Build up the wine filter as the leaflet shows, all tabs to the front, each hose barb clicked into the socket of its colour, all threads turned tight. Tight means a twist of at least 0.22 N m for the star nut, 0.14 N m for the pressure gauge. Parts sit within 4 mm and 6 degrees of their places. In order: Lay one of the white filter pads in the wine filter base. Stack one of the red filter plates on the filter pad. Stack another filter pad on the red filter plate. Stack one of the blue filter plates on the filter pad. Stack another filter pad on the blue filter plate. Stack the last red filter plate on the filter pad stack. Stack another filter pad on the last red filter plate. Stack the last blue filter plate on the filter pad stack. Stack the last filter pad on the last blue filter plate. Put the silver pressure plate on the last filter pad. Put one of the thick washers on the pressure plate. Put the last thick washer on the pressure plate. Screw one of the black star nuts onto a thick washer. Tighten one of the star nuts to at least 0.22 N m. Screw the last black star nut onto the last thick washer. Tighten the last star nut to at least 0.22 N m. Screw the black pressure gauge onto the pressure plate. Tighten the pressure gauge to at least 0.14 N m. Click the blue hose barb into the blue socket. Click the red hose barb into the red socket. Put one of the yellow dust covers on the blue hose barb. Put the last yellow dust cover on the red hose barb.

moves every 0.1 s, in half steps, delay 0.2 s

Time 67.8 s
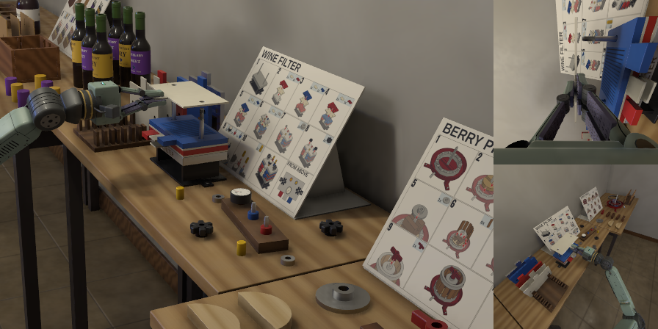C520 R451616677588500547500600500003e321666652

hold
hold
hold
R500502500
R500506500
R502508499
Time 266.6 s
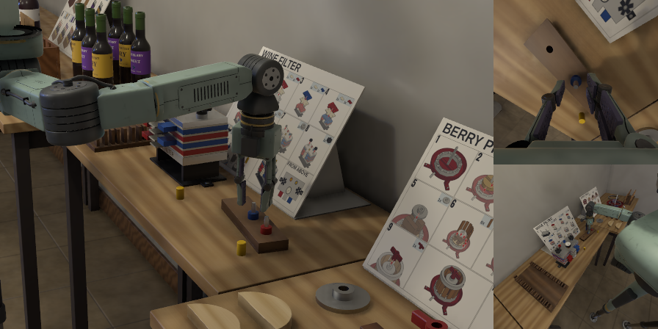C520 R507649606499600500595501468038e431593558

hold
hold
hold
hold
hold
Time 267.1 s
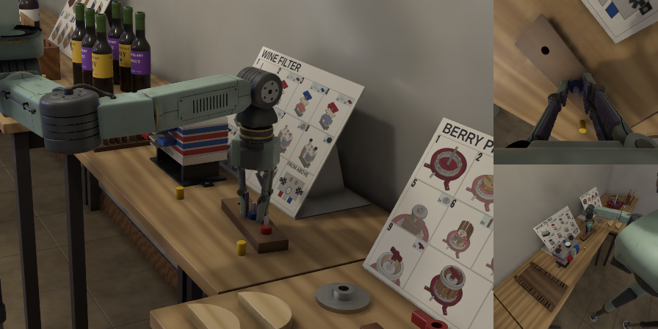C520 R507651607500600501595500468021e430594558

hold
R500494500
R498458504
R496422517
R488414552
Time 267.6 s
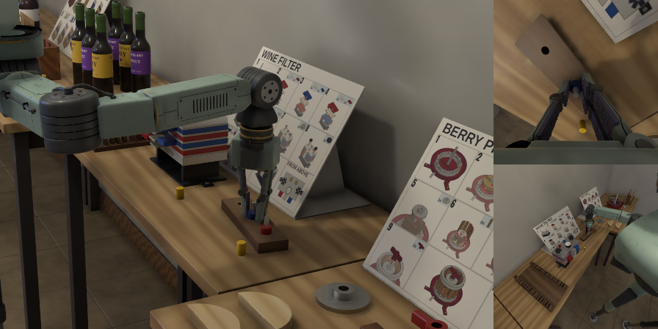C520 R506650607500600501595500468020e430592558

R480426585498498501500
R475436604
R472438610
R472438610
R472438613
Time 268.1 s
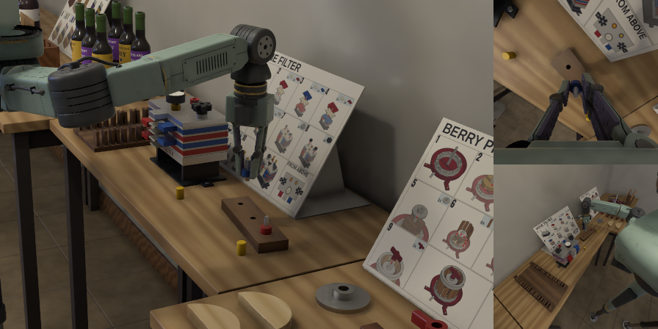C520 R502630624500600500595500468020e437581565

R474438608
R474438608
R474438608
R474440608
R468446611
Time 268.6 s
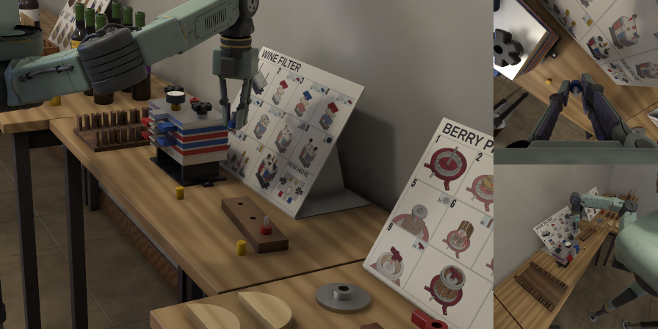C520 R494614653500600500595500468020e448569579

R459460607
R444490602
R436520585
R454534551
R481534521
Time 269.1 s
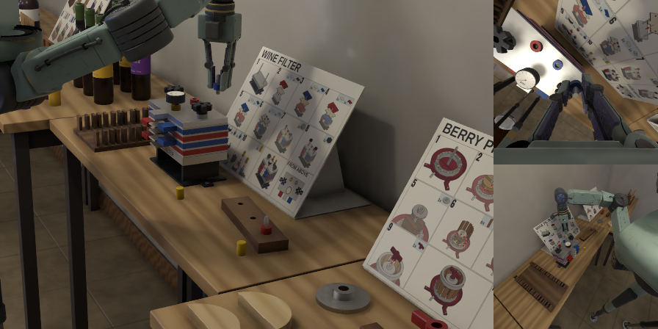C520 R482605679500600499595500468020e455561596

R498526501
R500518497
R500510497
hold
hold
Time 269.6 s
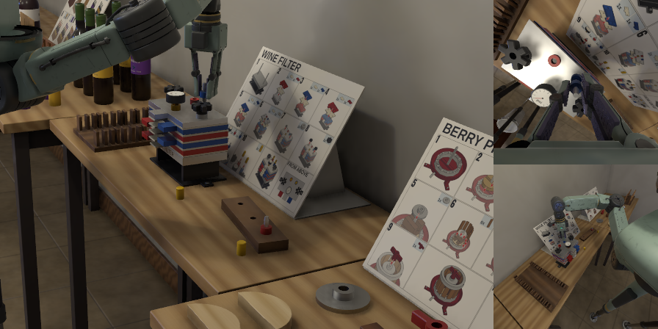C520 R478612684500600500595500468020e457563597

hold
R501502502
R503506503
R503510503
R501512502
R500512500
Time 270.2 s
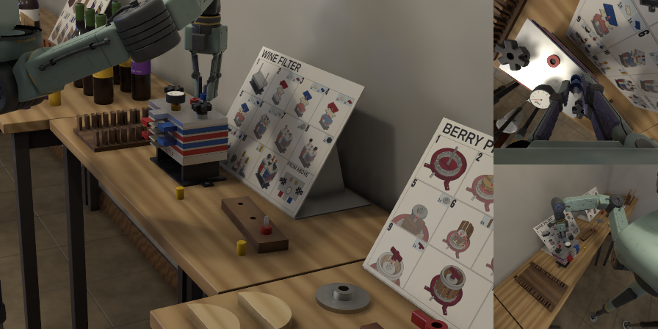C520 R478613684500600500595500468020e457563597

R500512500
R500512500
R500512500
R500512500
R500514500
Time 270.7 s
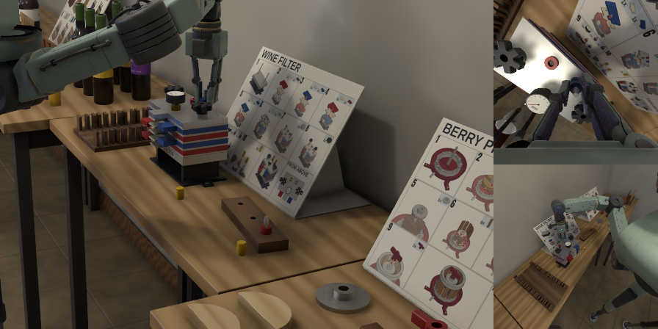C520 R478616684500600500595500468020e457564597

R500516500
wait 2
R500506500
R500496500
R500494500
hold
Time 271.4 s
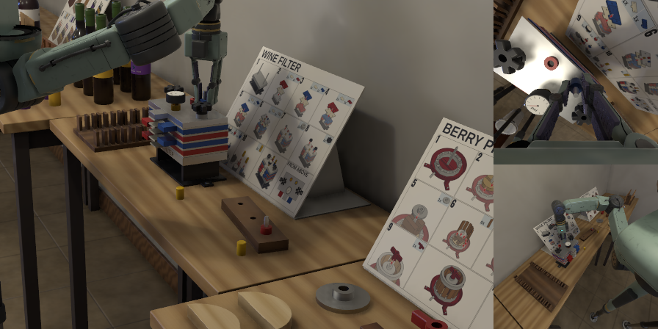C520 R478616684500600500595500468020e457564597

hold
R500500500
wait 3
R500500500500500500511
hold
hold
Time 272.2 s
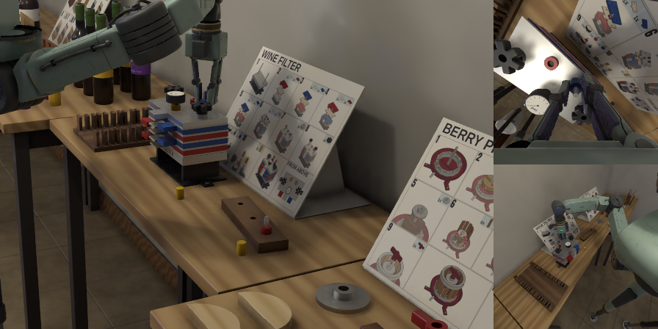C520 R478616684500600500595500468021e457564597

hold
R500482500
R500438500
R506416482500506500507
R523440437500516500500
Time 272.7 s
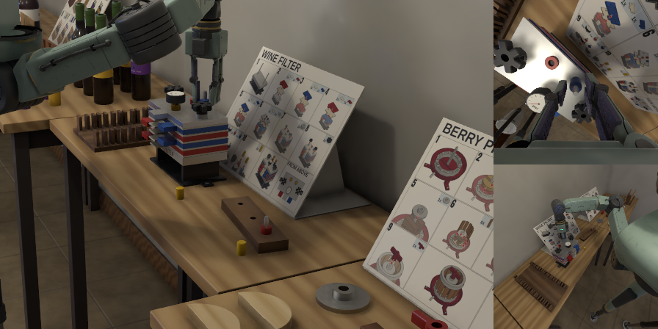C520 R478611684500600500595501468031e457562597

R539484397500526500500
R544514382500530500500
R542526382500532500500
R537538383498534501500
R537544385497534500500
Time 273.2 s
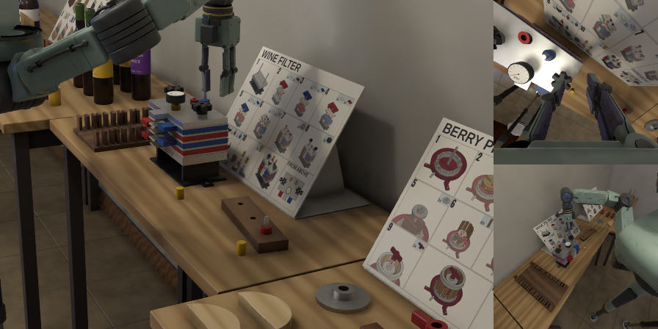C520 R487606661500600501586501449038e446563582

R537548388499534498500
R538548387499534498500
R538548387500532500500
R538548387498532501500
R537548388497532500500
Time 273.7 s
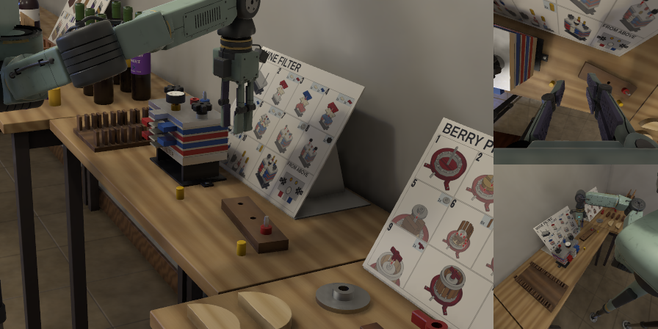C520 R498618632500600501567501425038e435570567

R537546388499534498500
R538548384499534498500
R537546388499532498500
R537546388499532498500
R533546402499530498500
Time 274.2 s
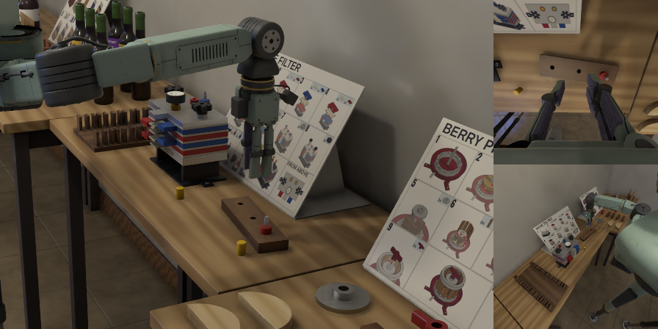C520 R508631603500600500542501409038e429577560

R519540448
R507532486
R500520503499500498500
R498512501
R500506500
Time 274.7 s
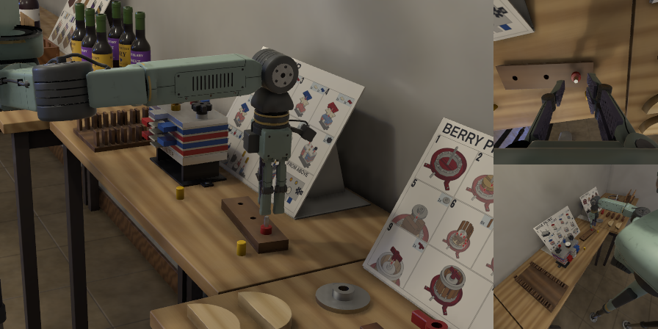C520 R513640590500600500530500405038e428582558

R501504502
hold
hold
hold
R500532500
R500560500
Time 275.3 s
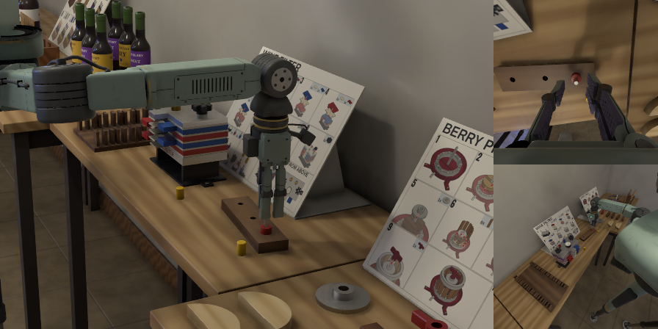C520 R513641590500600500530500404038e428582558

R500556500
R500530500500500500462
R500510500
hold
hold
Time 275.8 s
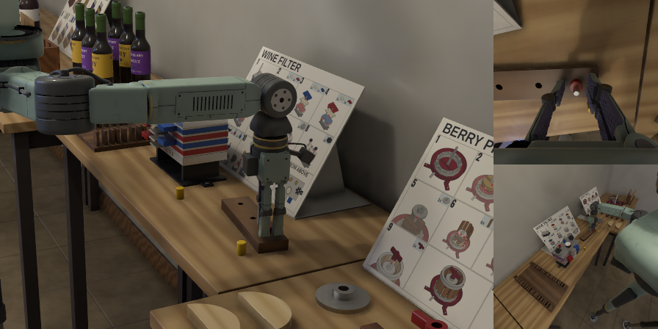C520 R513651590500600500530500404036e428587558

hold
hold
hold
hold
R500492500
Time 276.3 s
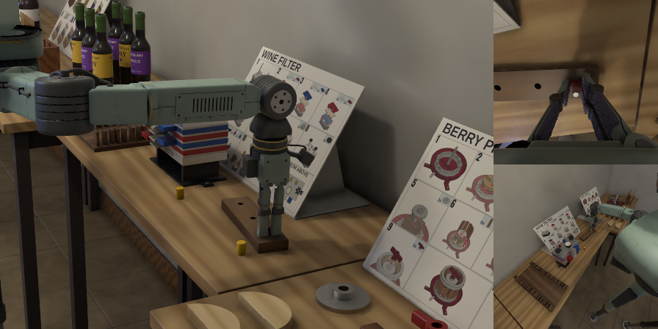C520 R513651590500600500530500404020e428587558

R498458507
R494420521
R481412558
R469430594e509464514
R463444615
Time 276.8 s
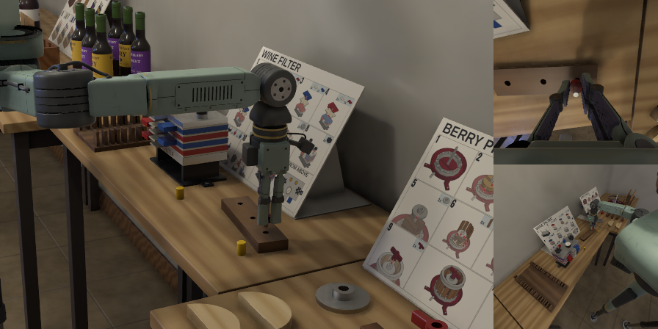C520 R512640593501600500529500404020e428580559

R461444619
R460442620
R461444619
R463446617
R461444622
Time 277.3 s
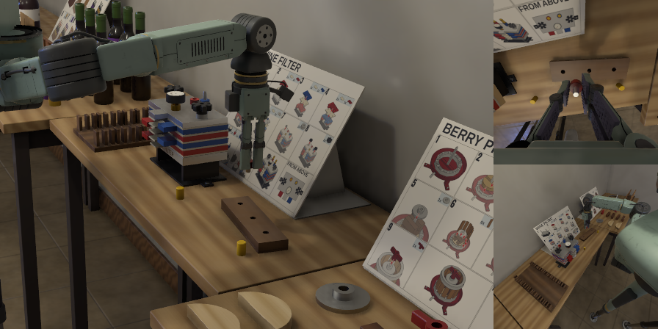C520 R501625621501600499530499404020e433570565

R461444619
R463444617e548478554
R461444619e557492559
R462446616e552484566
R461444619e550476575
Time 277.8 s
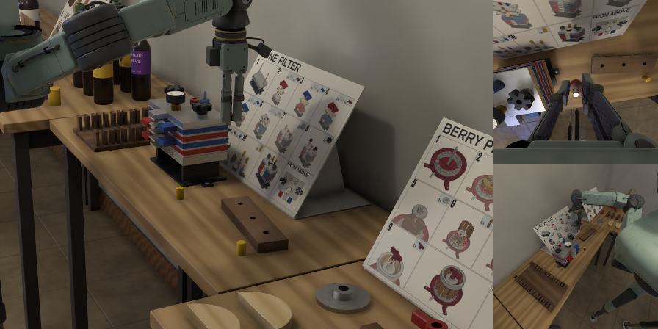C520 R491610652501600500530500404020e444563579

R462448616e553486581
R460466612e547488581
R458492606e537486576
R451532601e545516569
R451562585e548540557
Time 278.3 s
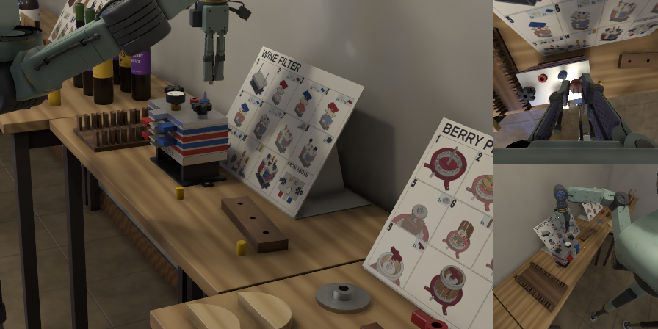C520 R480599682500600500530500404020e455557600

R468564555
R488542520
R497524500
R502516496
R502510499
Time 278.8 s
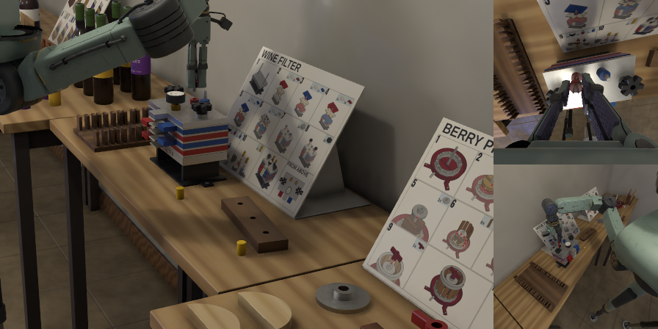C520 R471610696500600500530500404020e462564607

R500506500
hold
hold
hold
R502502499
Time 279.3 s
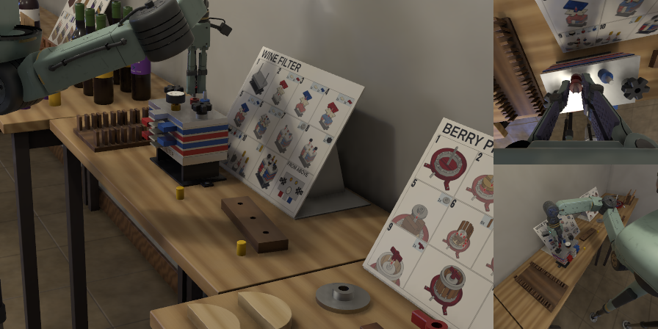C520 R471612696500600500530500404020e462564607

R503506500
R503510500
R501512502
R500512500
R500510500
R500510500
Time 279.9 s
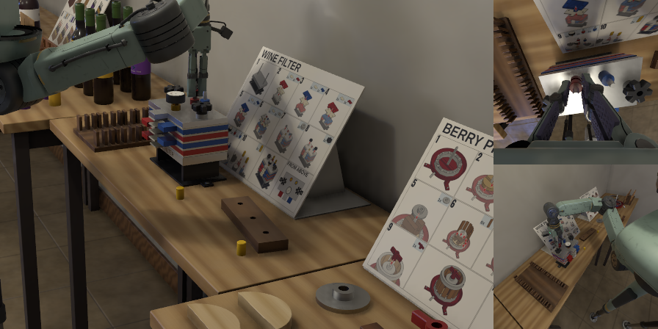C520 R472615696500600500530500404020e462565607

R500510500
R500512500
R500514500
R502514499
hold
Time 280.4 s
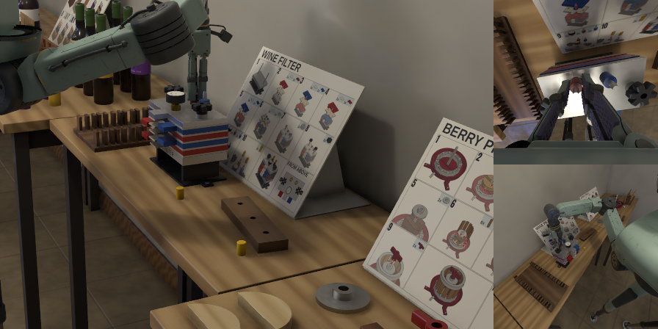C520 R472616696500600500530500404020e463566607

hold
R500506500
R500498500
R500496500
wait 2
R500500500
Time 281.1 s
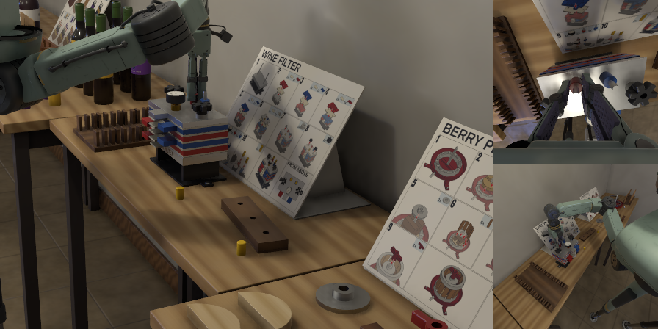C520 R472616696500600500530500404020e462566607

hold
hold
hold
R500500500500500500511
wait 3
R500482500
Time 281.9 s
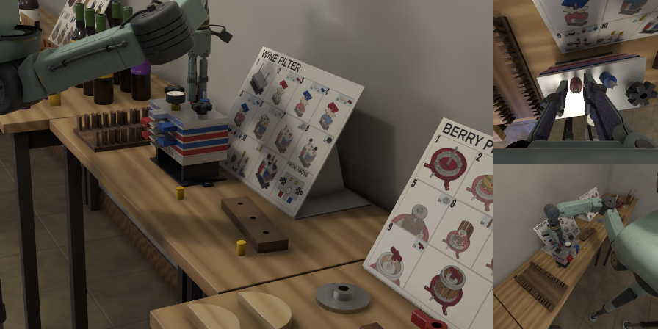C520 R472616696500600500529500404031e463566607

R500440500
R500416482500500500503
R497438434
R497470390
R496486370e450522393
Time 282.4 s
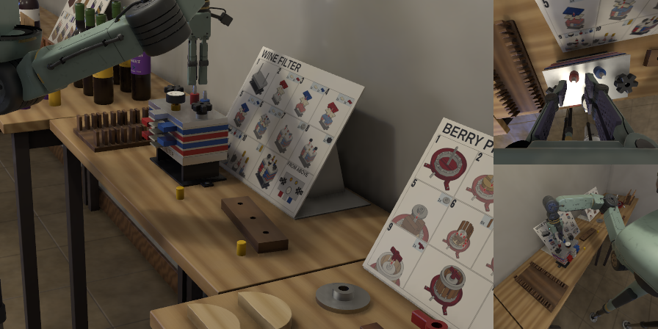C520 R472604691500600500530500405034e459561603

R496488370e445528397
R496496380e444530409
R494510390
R493528404e434514428
R494548421e436510439
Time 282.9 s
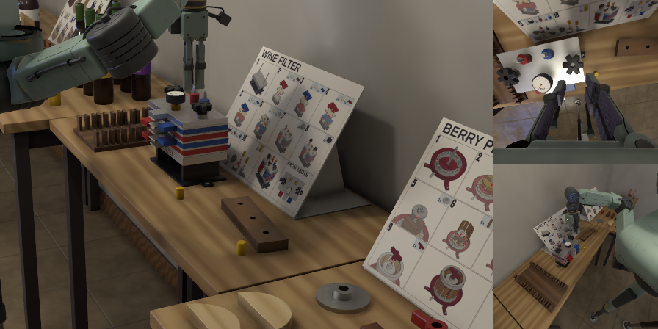C520 R471602660500600501530501404034e445568577

R493570438
R490590454
R490606469
R489620478
R489626483
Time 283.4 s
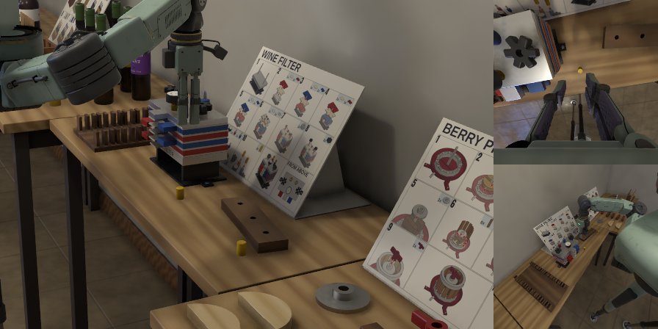C520 R470621645500600500529500404034e434577563

R490610488
R494578492
R497540497e499528496
R500520500e502516499
R500512500
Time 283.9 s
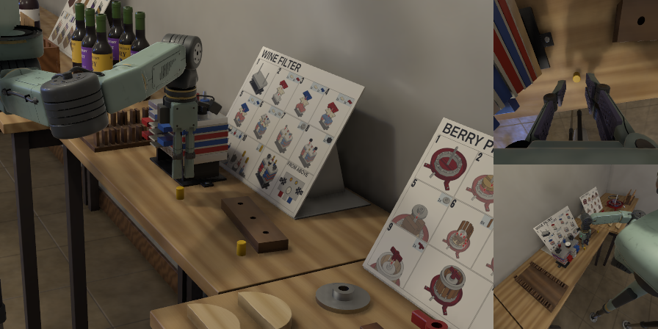C520 R468645642500600500530500404034e431589559

R500508500
R500504500
hold
hold
R502526499
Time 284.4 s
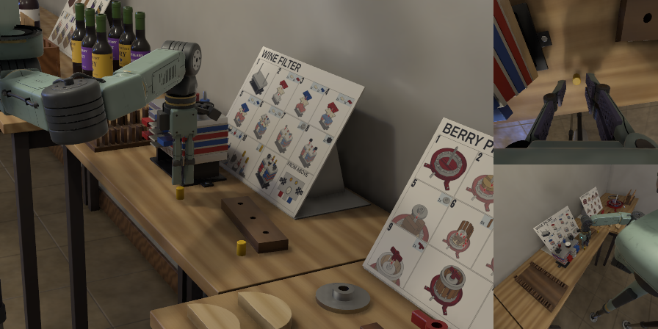C520 R468647642500600500530500404034e432590559

R500550497
R500546497
R499526498500500500466
R500510500
hold
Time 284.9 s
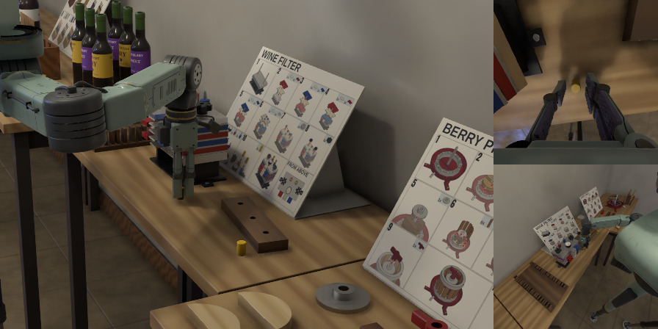C520 R468654642500600500530500404034e431594559

hold
hold
hold
hold
hold
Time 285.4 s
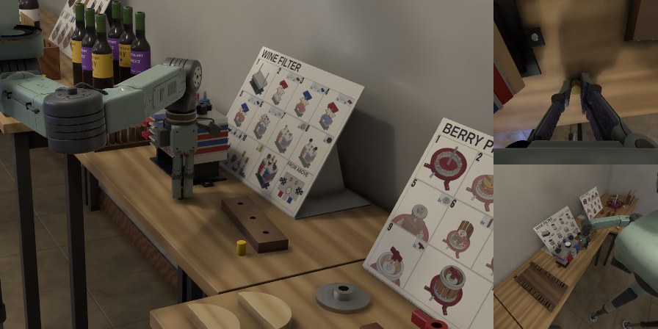C520 R468655642500600500530500404015e432594559

hold
hold
R500456500500498500500
R504410499500496500500
R513382500500488500500
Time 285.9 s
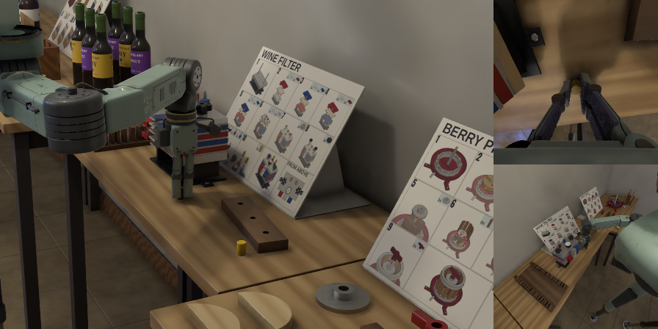C520 R468652642500600500530500405014e431593559

R521380500500480500500e513452518
R527378504498474501500e511432522
R526384509498472501500e508416528
R525394526500468500500
R523410546500464500500
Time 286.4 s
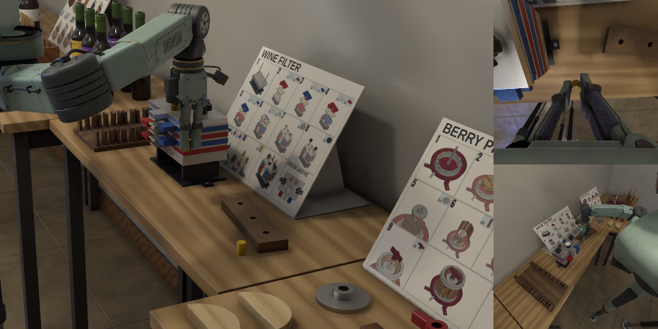C520 R473622642500600500546500411014e433576563

R521430569500458500500
R516446588500454500500
R512462608500450500500
R509472620500446500500
R509476626500444500500
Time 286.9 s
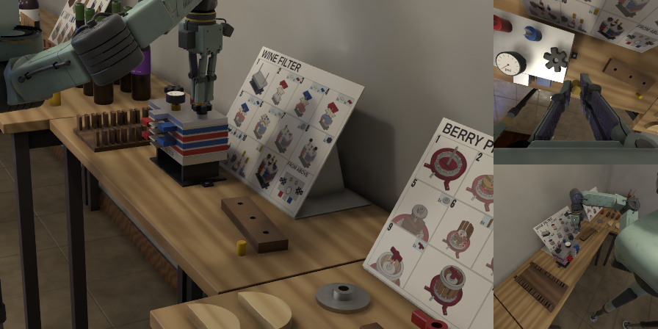C520 R477604661500600500575500434014e447567580

R508482616502450499500
R505500574503468500500
R502520530
R501524502502498499500
R500518497502500499500
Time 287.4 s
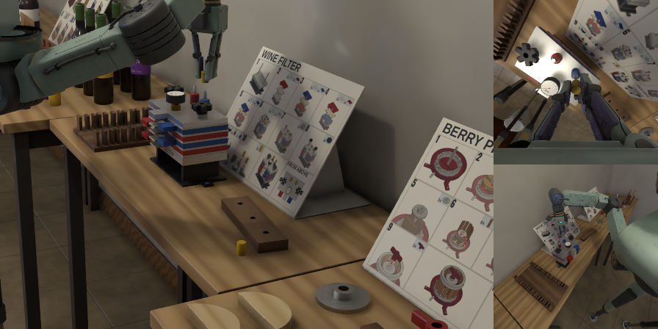C520 R478603684499600499593500464014e459565599

R500510500
hold
R500502500
hold
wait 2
R500502500
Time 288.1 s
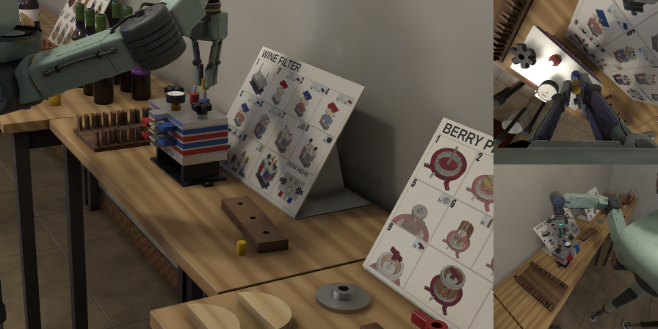C520 R478605684500600500593500464014e459567598

R498506501
R498510501
R501510502
R501510502
R500510500
R500512500
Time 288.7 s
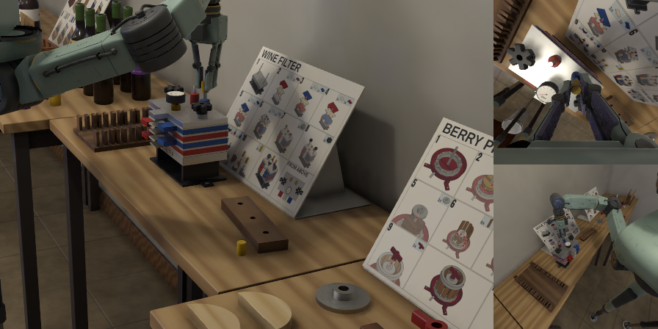C520 R478607684500600500593500464014e459567598

R500510500
R500510500
R500510500
R500510500
R500510500
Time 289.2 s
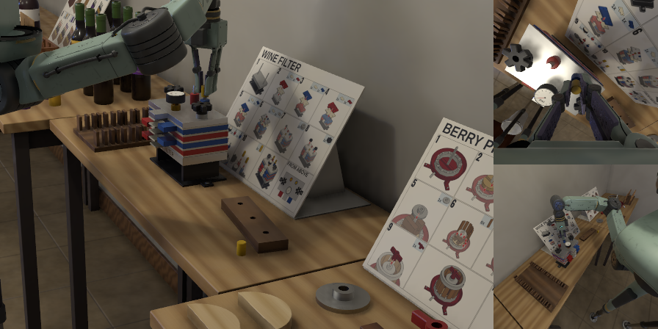C520 R478610684500600500593500464014e460569598

R500508500
hold
hold
R500504500500500500512
hold
hold
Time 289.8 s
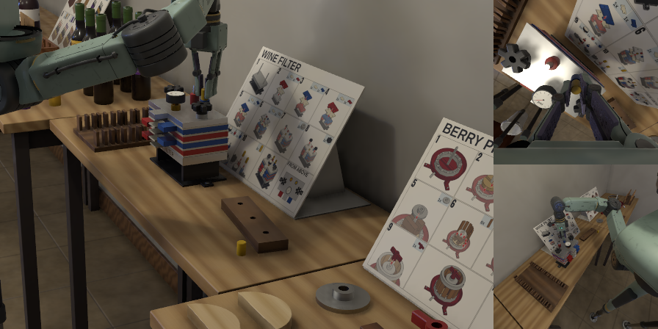C520 R478612684500600500593500464014e460569597

hold
hold
hold
R500480500
R500446500
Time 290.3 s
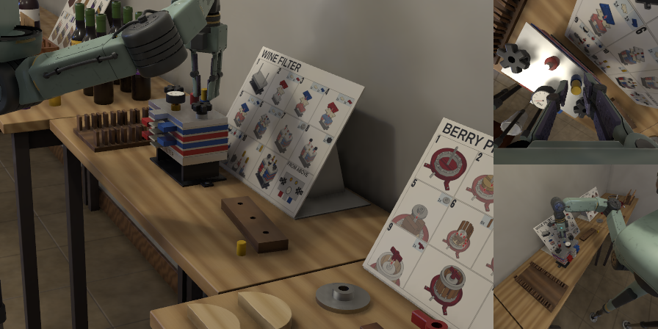C520 R478612684500600500593500464027e460569597

R507436474500504500507
R519454429500512500500
R528488393500520500500
R529518382500526500500
R524540383498530501500
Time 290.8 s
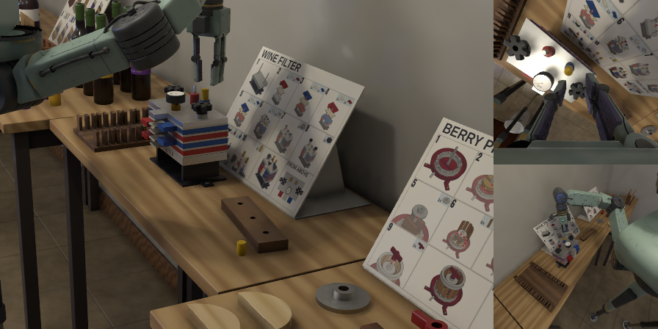C520 R482602672500600501590500457034e454566589

R521548385498530501500e436514421
R520550384498530501500e428506427
R520548384499530498500
R520550387499530498500
R520550390500530500500
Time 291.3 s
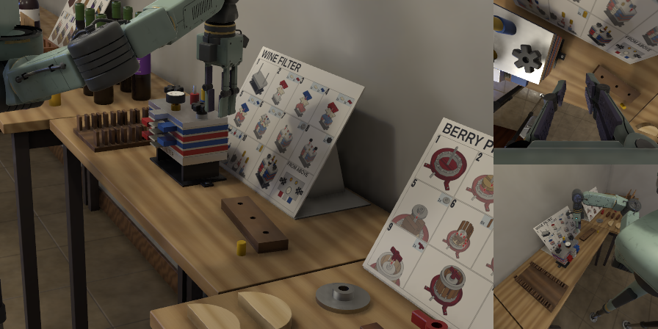C520 R488613642500600500576500435034e438571569

R520550384500532500500
R520548387500530500500
R520550384497530500500
R521548388497530500500
R521548388499530498500
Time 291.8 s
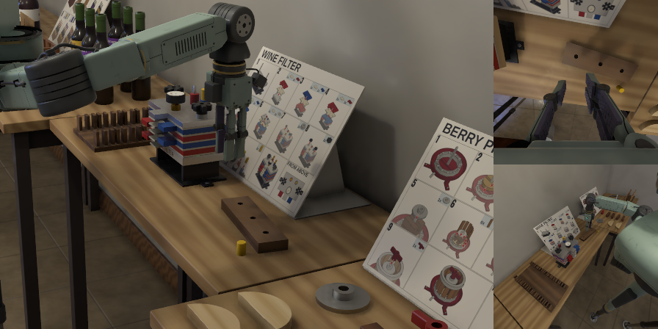C520 R494626613500600501555501417034e424580557

R520550387500530500500
R520552381500532500500
R522550383499532498500
R516544413499524498500
R508538454
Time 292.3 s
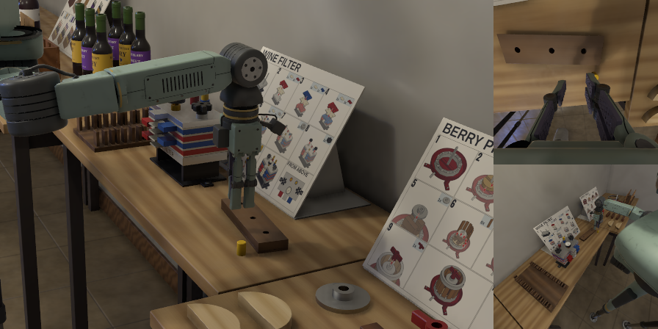C520 R500639583500600501530501405034e416587552

R504528492497502500500
R501520502
R501510502
R500506500
hold
